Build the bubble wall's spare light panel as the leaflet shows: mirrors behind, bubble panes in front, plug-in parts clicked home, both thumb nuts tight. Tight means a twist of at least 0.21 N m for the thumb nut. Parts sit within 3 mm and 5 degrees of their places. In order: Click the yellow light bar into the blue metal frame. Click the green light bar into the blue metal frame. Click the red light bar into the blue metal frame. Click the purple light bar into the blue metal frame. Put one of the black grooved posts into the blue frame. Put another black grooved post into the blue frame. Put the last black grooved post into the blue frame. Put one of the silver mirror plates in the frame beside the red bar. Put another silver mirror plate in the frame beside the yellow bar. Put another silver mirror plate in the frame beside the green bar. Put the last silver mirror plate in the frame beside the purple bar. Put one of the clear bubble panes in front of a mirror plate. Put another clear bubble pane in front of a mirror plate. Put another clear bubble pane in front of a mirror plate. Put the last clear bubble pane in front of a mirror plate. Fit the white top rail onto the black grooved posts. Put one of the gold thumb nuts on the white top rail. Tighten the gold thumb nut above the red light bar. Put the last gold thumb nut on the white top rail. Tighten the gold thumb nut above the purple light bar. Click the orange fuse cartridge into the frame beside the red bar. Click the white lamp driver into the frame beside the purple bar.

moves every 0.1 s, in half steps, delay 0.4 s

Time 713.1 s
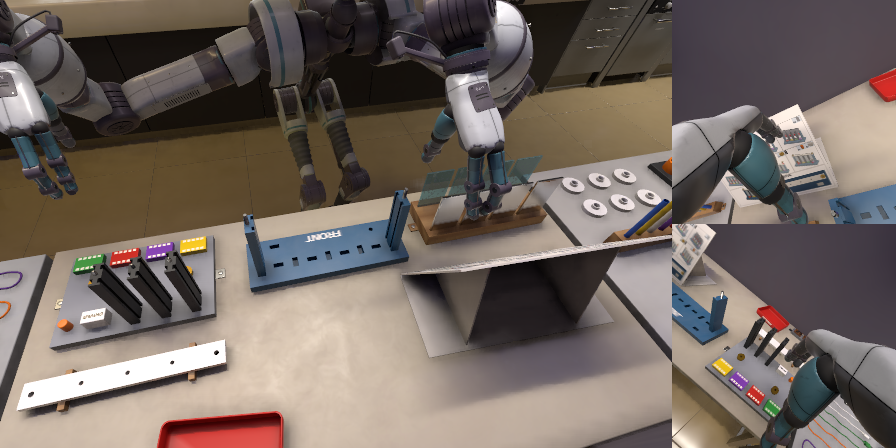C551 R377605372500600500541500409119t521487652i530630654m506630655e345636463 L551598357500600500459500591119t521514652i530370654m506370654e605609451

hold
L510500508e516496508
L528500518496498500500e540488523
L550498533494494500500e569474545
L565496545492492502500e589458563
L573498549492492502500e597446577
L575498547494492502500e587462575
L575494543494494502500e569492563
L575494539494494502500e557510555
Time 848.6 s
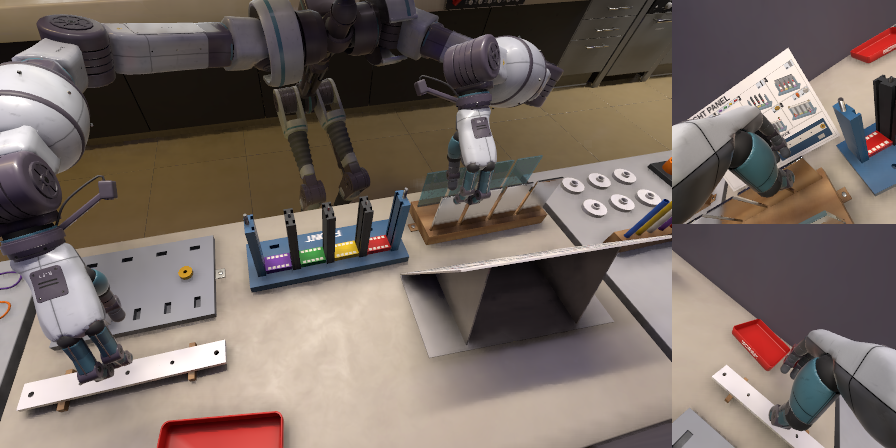C551 R414633299502600498535497406059t522519653i530598655m505598654e367583432 L569630382501600495476505597022t521463653i530421654m506420654e642620483

R492510500 L500506500
L498504500
R498502500
R500500500500502500500 L500502500
hold
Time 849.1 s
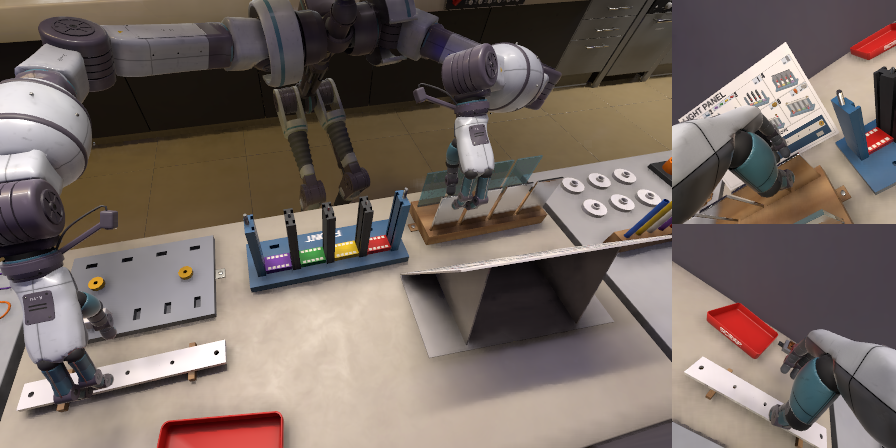C551 R408640296501600497524497403059t522519653i530598655m505598654e367584432 L569633382501600496476505597022t521463653i530421654m506420654e642622483

hold
hold
hold
hold
Lt500497500i500503500m500503500
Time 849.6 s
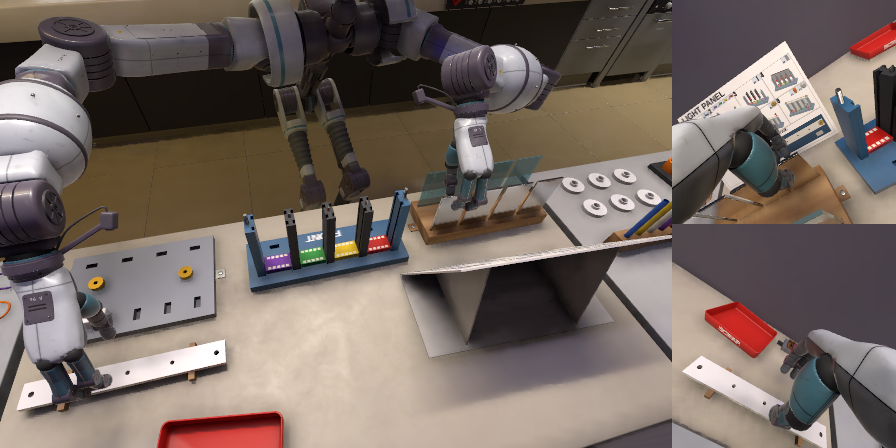C551 R408641296501600497523497403059t522519653i530598655m505598654e367584432 L569634382501600495476505597022t521463653i530421654m506420654e642622483

Lt500498500i500501500m499500500
Lt501493499i500504499m500501500
Lt500499500i500502500m500502500
Lt500498500m500501500
Lt500494498i500504499m500502499
Lt500499500i500502500m500502500
Lt500498501i500503501m500504501
Li500502501
Lt500497501i500505500m500505500
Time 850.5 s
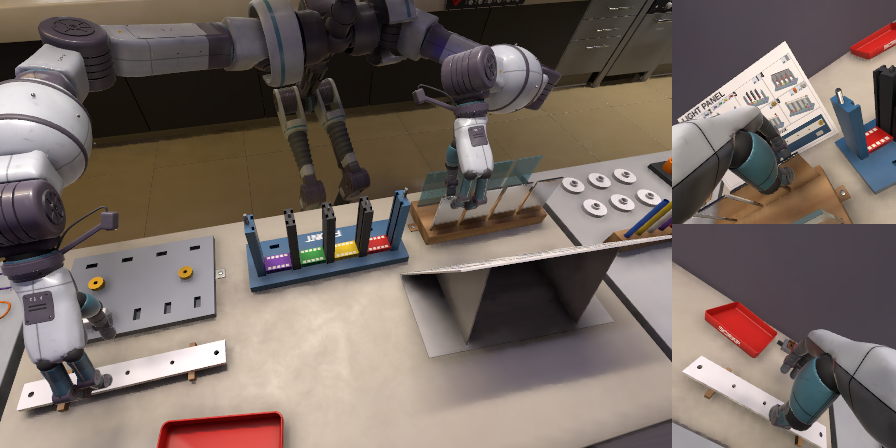C551 R408641296501600497523497403059t522519653i530598655m505598654e367584432 L569634382501600495476505597014t522459653i530424654m506423654e642622483

Lt500495500i500506500m500506500
Lt500495500i500506500m500506500
Lt500499500i500501500m500506500
Lt500495498i500504498m500501499
Lt501489496i500507497m500501498
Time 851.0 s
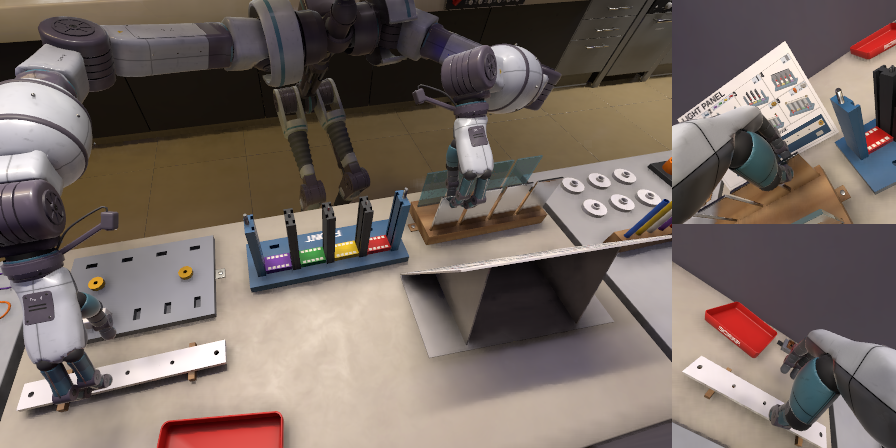C551 R408641296501600497523497403059t522519653i530598655m505598654e367584432 L569634382501600495476505597007t522455654i530429655m506427655e642622483

Lt501484494i500510496m501503497
Lt501484495
L500500500t501485495
Le502492502
Lt501486495
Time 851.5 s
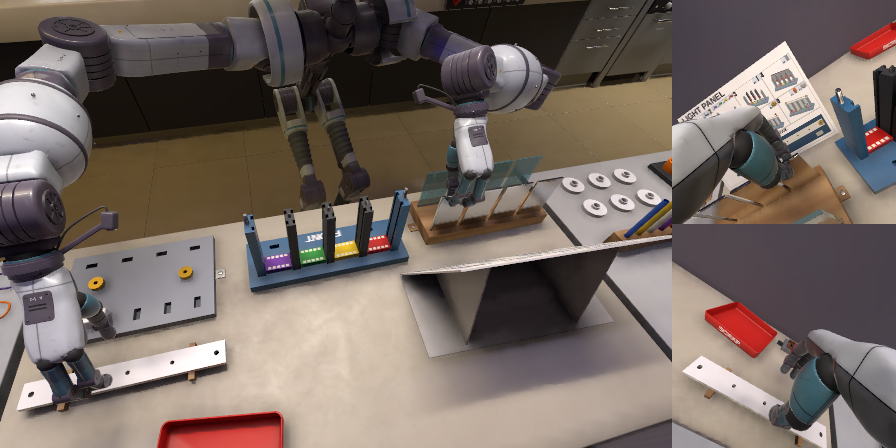C551 R408641296501600497523497403059t522519653i530598655m505598654e367584432 L569634382501600496476505597001t521453653i530432655m505431655e642622483

hold
hold
L500496500
L500492500
L500486500
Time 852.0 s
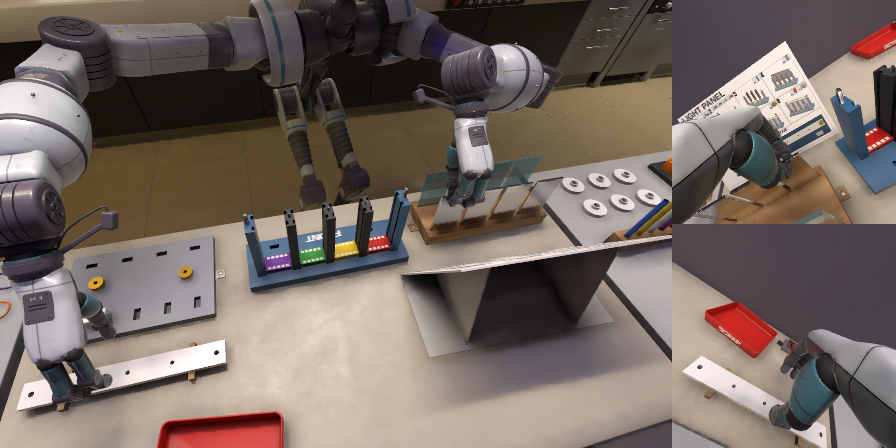C551 R408641296501600497523497403059t522519653i530598655m505598654e367584432 L569634382501600495476505597000t522452653i530432655m506431654e642621483

L500484500
L498480500
L498478500
L500474500
L502472500
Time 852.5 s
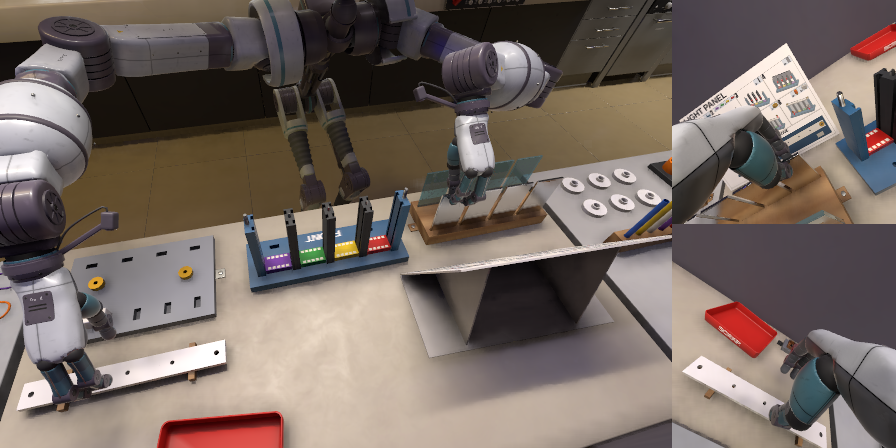C551 R408641296501600497523497403059t522519653i530598655m505598654e367584432 L569631382501600495476505597000t522452653i530432655m506431654e642620483

L502468500
L500468500
L498476500
L498482500
L500486500
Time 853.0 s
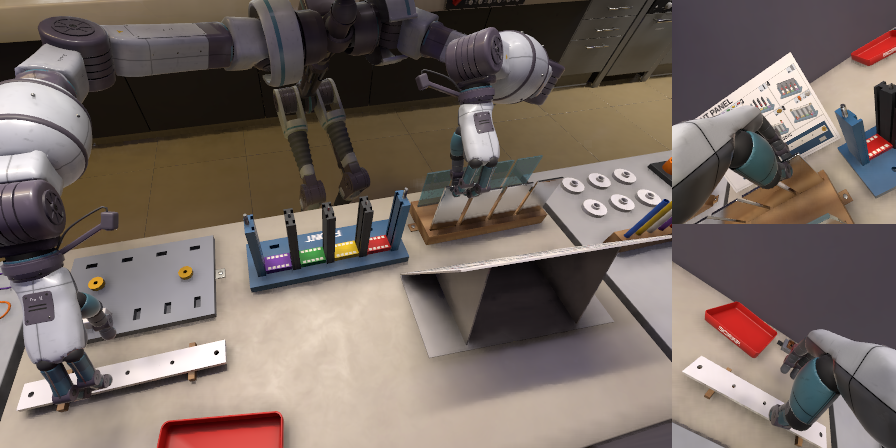C551 R408641296501600497523497403059t522519653i530598655m505598654e367584432 L569624382501600495476505597000t522452653i530433655m506431654e641617481

L502488500
hold
hold
L500500500
Lt502486495m500505498
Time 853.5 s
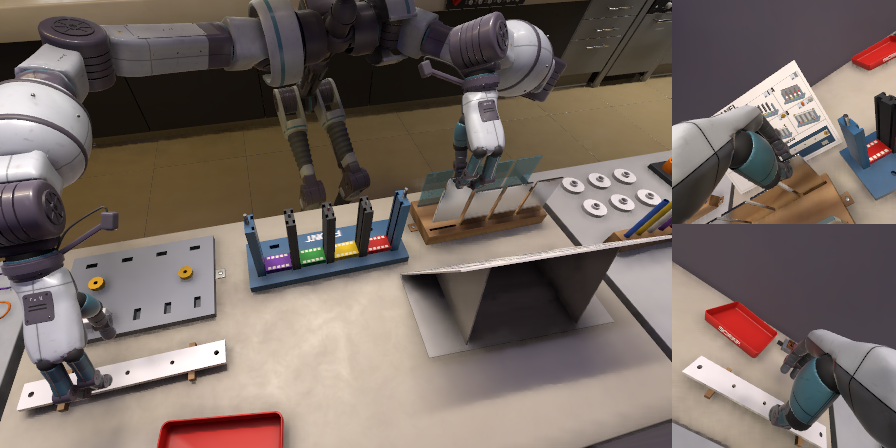C551 R408641296501600497523497403059t522519653i530598655m505598654e367584432 L569619382501600496476505597000t522452653i530433655m506431654e641614480

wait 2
L500484500e500484500
L500466500
L500442502
L498426502
L500418502
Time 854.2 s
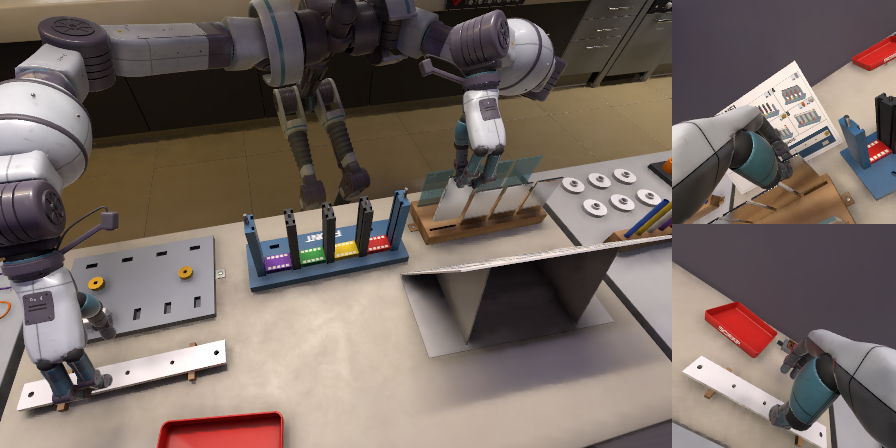C551 R408641296501600497523497403059t522519653i530598655m505598654e367584432 L569619382501600496476505597000t522452653i530433655m506431654e641613480

L498420504e488450490
L490424498e482448486
L480430492e472450478
L462438485
L446448483
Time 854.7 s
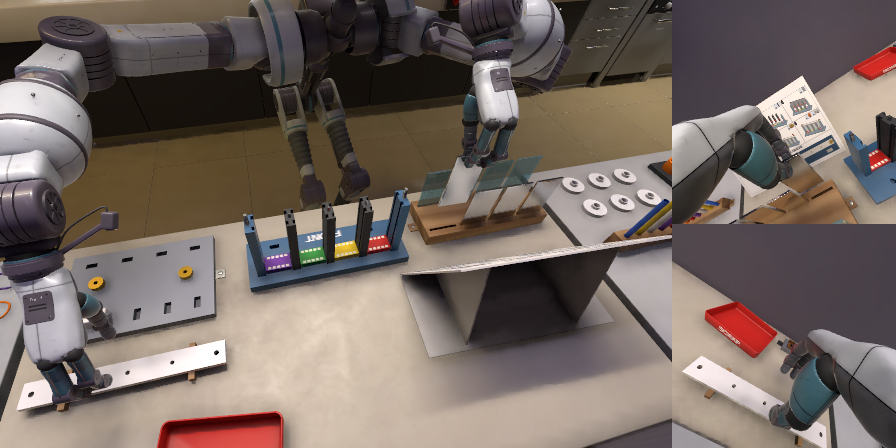C551 R408641296501600497523497403059t522519653i530598655m505598654e367584432 L569601383501600495476505597000t522452653i530433655m506431654e638602478

Re500502500 L434458481e456438473
L428466477e456436477
L430478473e450458469
L430492467e446476463
R500502498 L430500463
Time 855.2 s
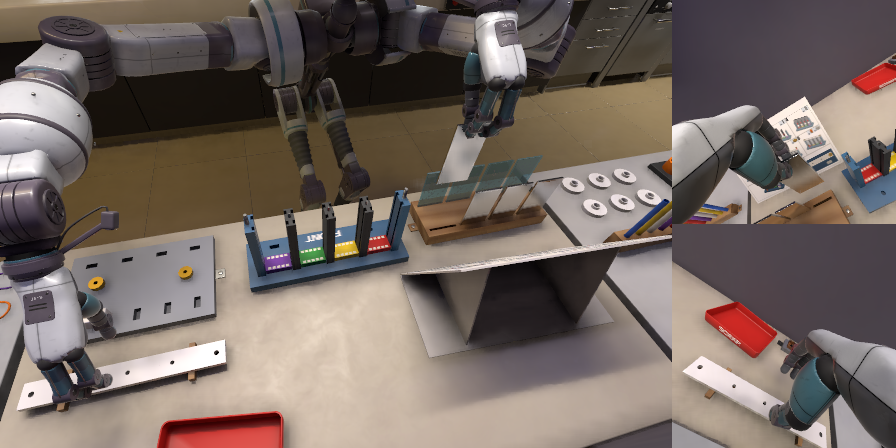C551 R408641296501600497523497403059t522519653i530598655m505598654e367584432 L561585380501600496476504597000t522452653i530433655m506431654e630592471

L432504463
L438506467e452482473
L446506475e464464490
L458510485e478474496
L472514492e486494494
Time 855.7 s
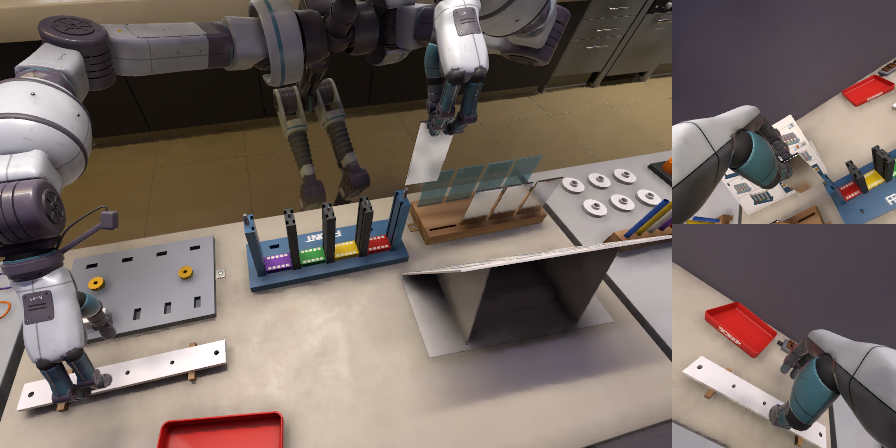C551 R408641296501600497523497403059t522519653i530598655m505598654e367583432 L540581371501600496476504597000t522452653i530433655m506431654e613581460

L486514496
L494516498
L498510498t503486496
L500506500
L500502500
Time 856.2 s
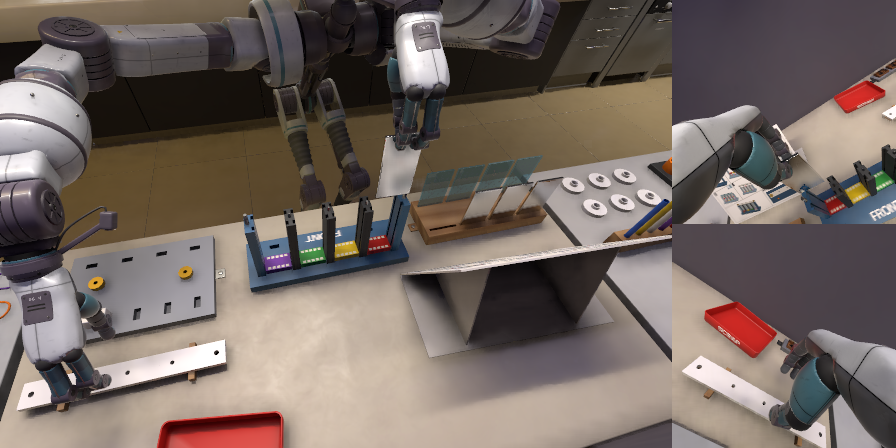C551 R408640296501600497523497403059t522519653i530598655m505598654e367584432 L529583366501600496476504597000t522452653i530433655m506431654e607576458

hold
hold
hold
hold
hold
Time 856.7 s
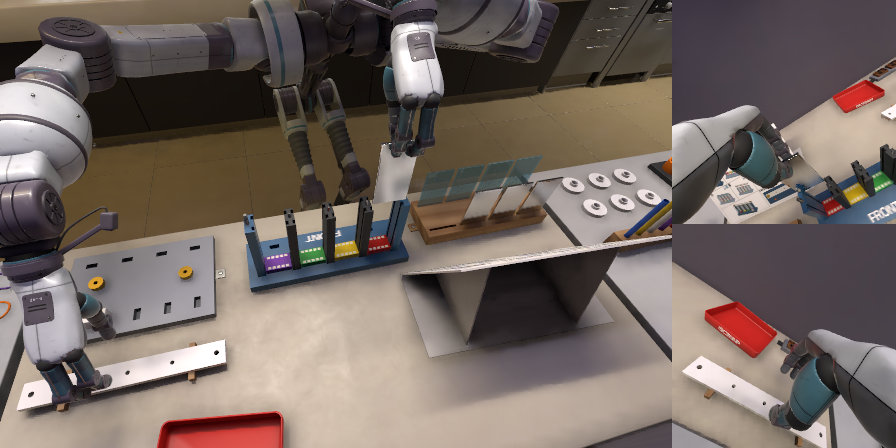C551 R408641296501600497523497403059t522519653i530598655m505598654e367584432 L528586365501600495476505597000t522452653i530433655m506431654e607577457

hold
L498506502
L498512502498500500500
L498512500
L500510500
L500508500
L502506500
L500502500
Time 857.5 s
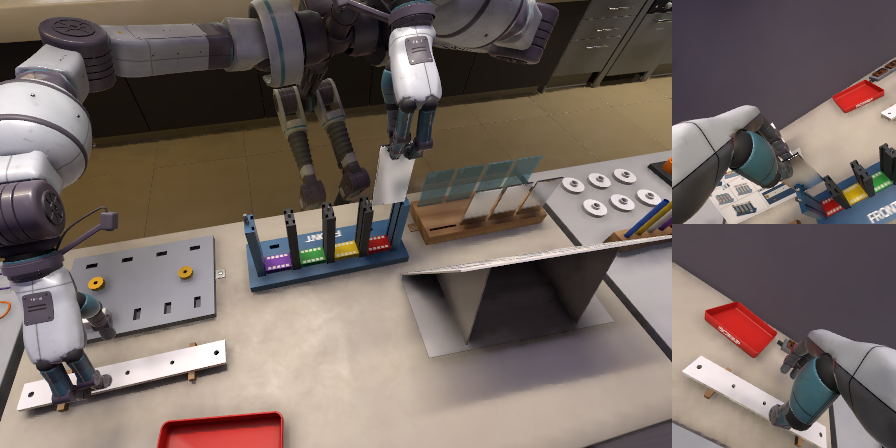C551 R408641296501600497523497403059t522519653i530598655m505598654e367584432 L528588365501600494476506597000t522452653i530433655m506431654e607579457

hold
hold
hold
hold
L500500500
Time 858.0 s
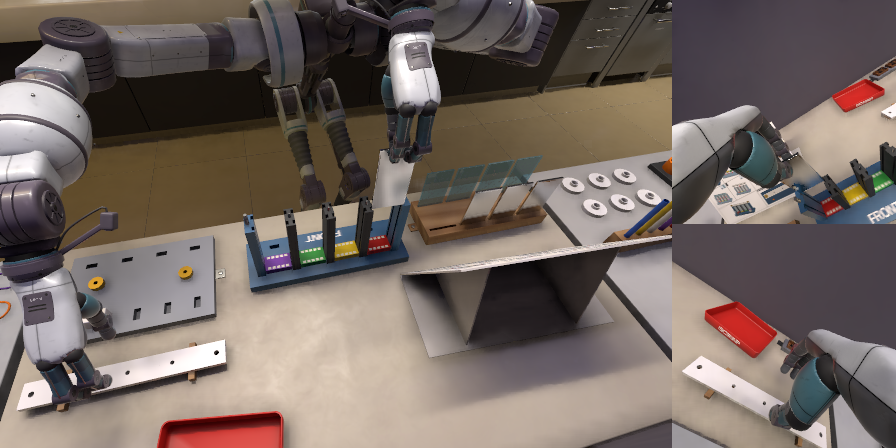C551 R408641296501600497523497403059t522519653i530598655m505598654e367584432 L528589365501600495476505597000t522452653i530433655m506431654e608580457

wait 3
L502502500
hold
L500504500
L500504500
L500506500
L500506500
L500506500
L500504502
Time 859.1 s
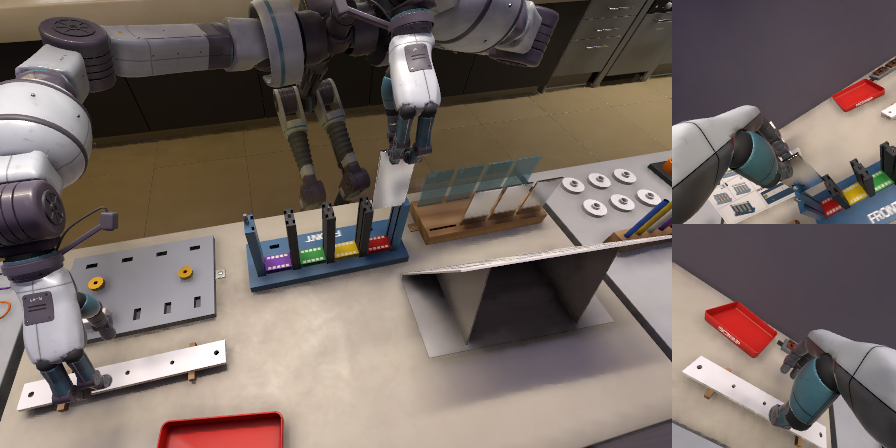C551 R408641296501600497523497403059t522519653i530598655m505598654e367584432 L528590365501600495476505597000t522452653i530433655m506431654e608580457

L500504502
L500504500
hold
hold
hold
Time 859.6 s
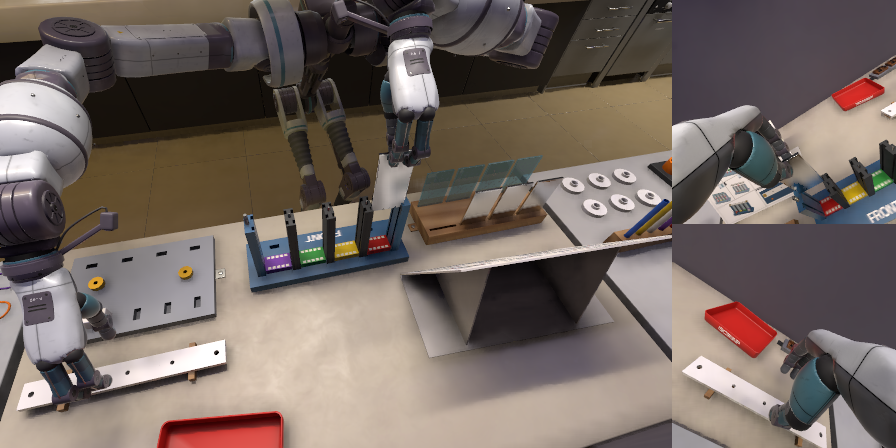C551 R408641296501600497523497403059t522519653i530598655m505598654e367584432 L528591366501600495476505597000t522452653i530433655m506431654e608581457

hold
L500506500
L502514500
L502526502
L502536504
L502540502e510514502
L500538498
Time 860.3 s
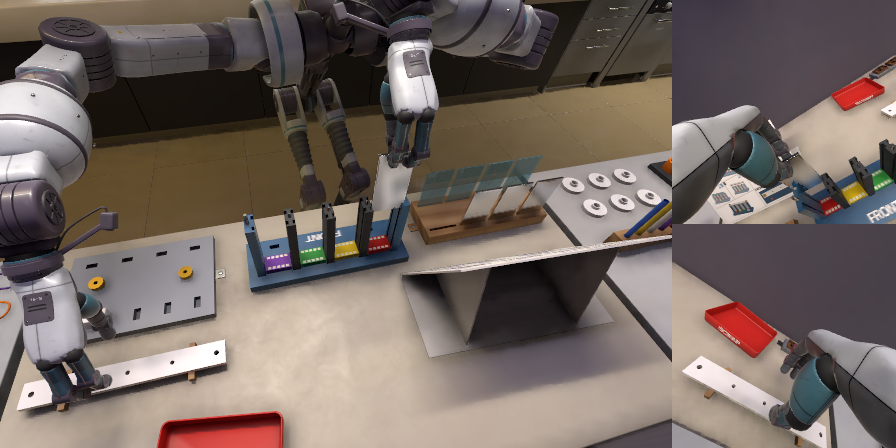C551 R408641296501600497523497403059t522519653i530598655m505598654e367584432 L528592366501600495476506597000t522452653i530433655m506431654e609582457

L498536498500500498500
L498538498
L500538500
L500538500
L500536500
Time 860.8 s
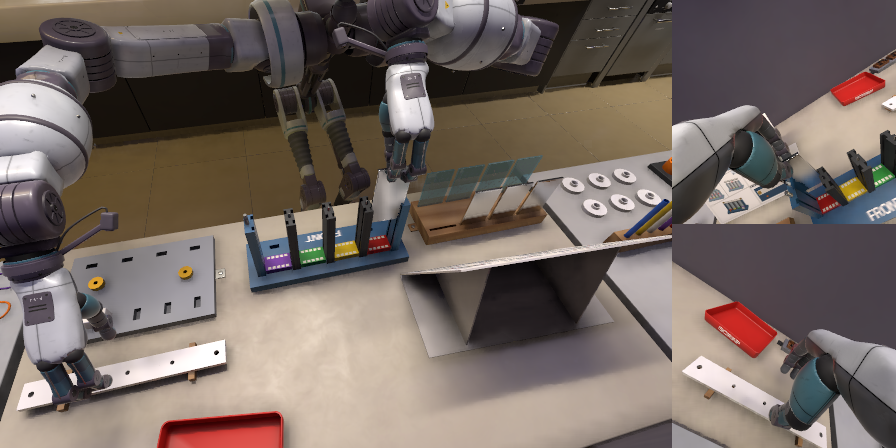C551 R408641296501600497523497403059t522519653i530598655m505598654e367584432 L528601366501600495476506597000t522452653i530433655m506431654e611586458

L500536500
L500534500e508518502
L500534500e506514502
L500536500e506516502
L502536500e508518502
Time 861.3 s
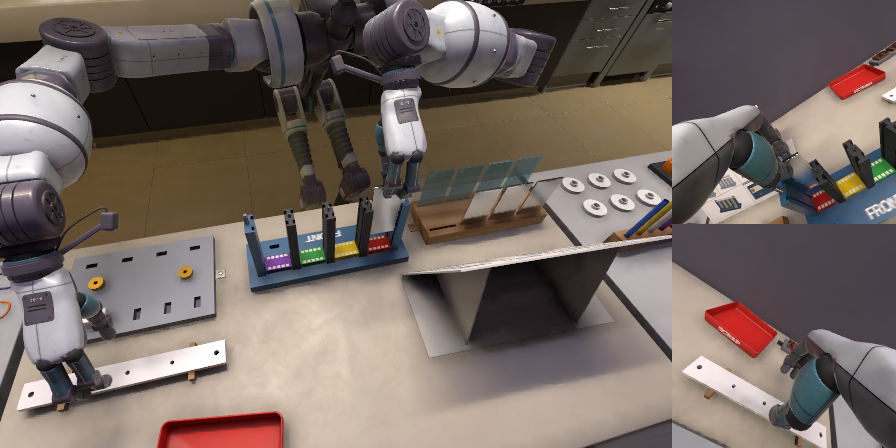C551 R408641296501600497523497403059t522519653i530598655m505598654e367584432 L528612366502600495476506597000t522452653i530433655m506431654e612592457

L502530500
L500526500
L500516500
L502512500
L502508500
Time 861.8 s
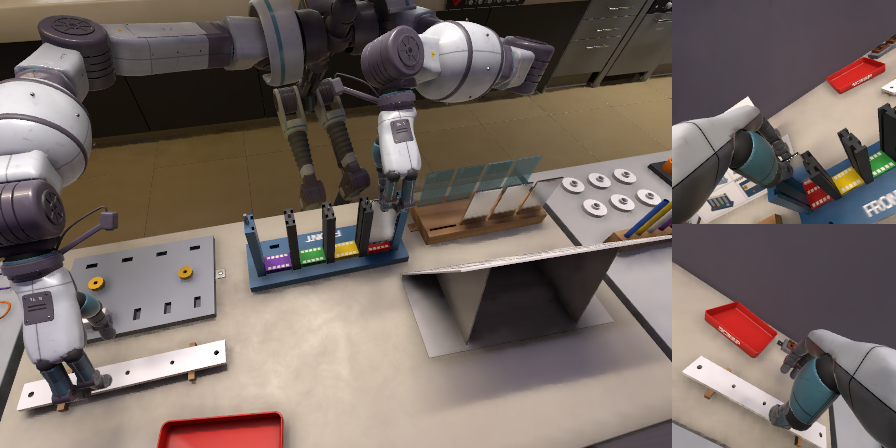C551 R408641296501600497523497403059t522519653i530598655m505598654e367583432 L528621366502600495476506597000t522452653i530433655m506431654e614597457

L502508500
hold
L500508500
hold
L502506500500500500500
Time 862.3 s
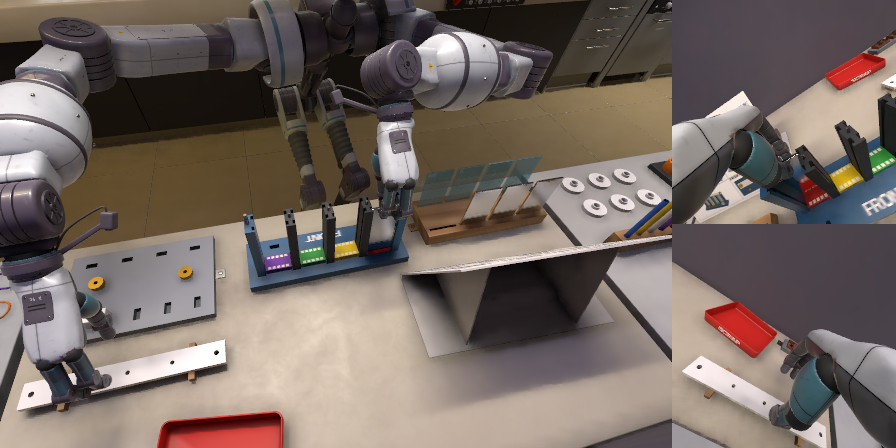C551 R408641296501600497523497403059t522519653i530598655m505598654e367584432 L528626366502600494476506597000t523452653i530432655m506432654e615600457

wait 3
L500504500t501493498i499505498m500502499
L500500500t499500500i500501500m500501500
Lt500501500i500499500m500499500
L500500500
L500500500t500501500i500499500m500499500
Li500499500m500499500
Lt500505500i500495500m500495500
Lt500509500i500492500m500492500
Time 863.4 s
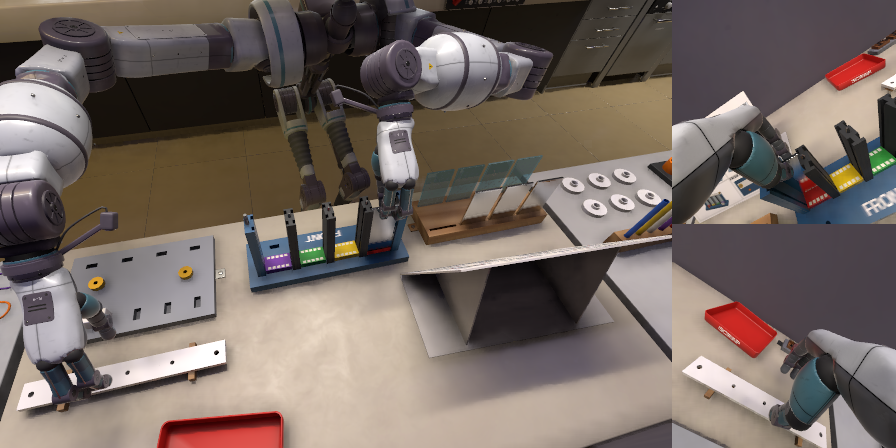C551 R408641296501600497523497403059t522519653i530598655m505598654e367584432 L528626366502600494476506597004t522454654i530431655m506430655e615600457

Li500491500m500491500
Lt499505500m500495500
L500498500
L500490500
L500478500
L500462500
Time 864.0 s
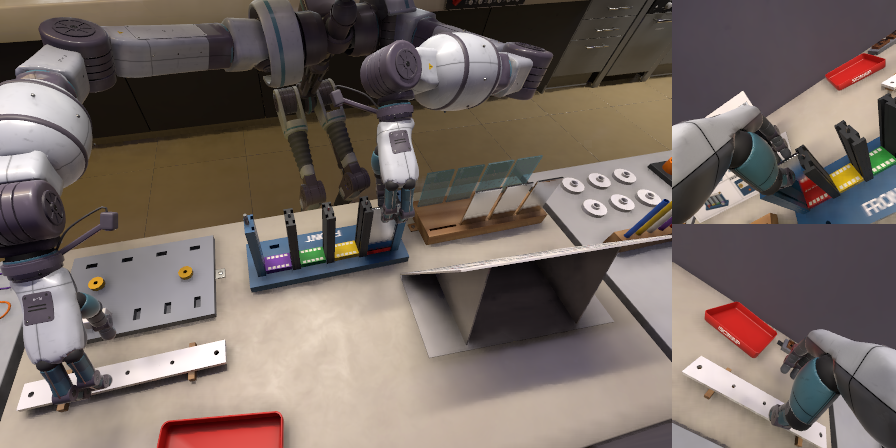C551 R408641296501600497523497403059t522519653i530598655m505598654e367584432 L528626366502600494476506597021t522463654i530422655m506421654e615600457

L502448502502500502500i499500500e496468502
L510440504e498460506
Re500498500 L522440506
L544456511
L568480515
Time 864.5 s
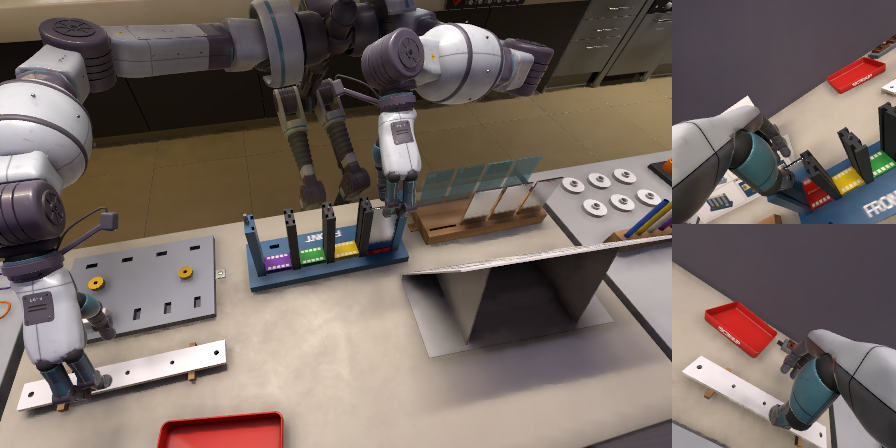C551 R408641296501600497523497403059t522519653i530598655m505598654e367584432 L528619366502600494476506597023t521464654i530420655m506420655e614598457

L580490519e555498543
L582506525502500500500
L580514529
L580524529
L580528529e559524555
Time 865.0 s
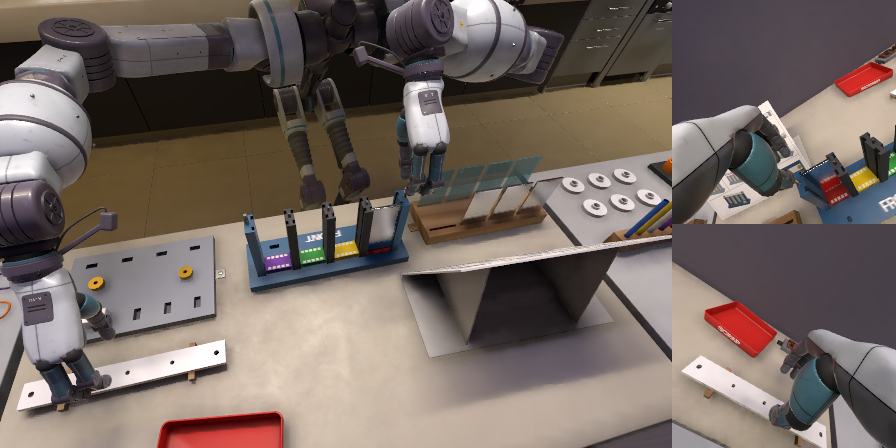C551 R408641296501600497523497403059t522519653i530598655m505598654e367584432 L542608369501600495476505597023t521464654i529420655m506420655e622592464

L582526531e557522559
L580524531e555524561
L578524531e549522559
L578528529e547524561
L578526525e543524561
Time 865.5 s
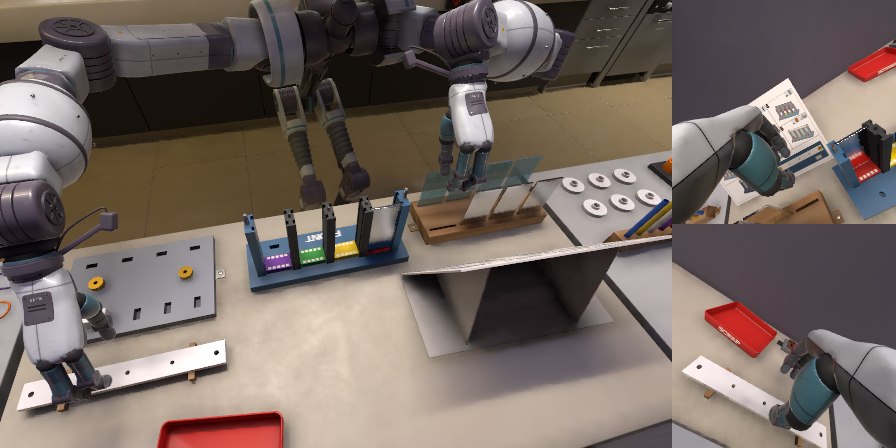C551 R408641296501600497523497403059t522519653i530598655m505598654e367584432 L561613376501600495476505597023t521464654i529420655m506420655e635597476

L566530523e535524552
L552536521e529524546
L530542512e520522532
L512544506
L504540504
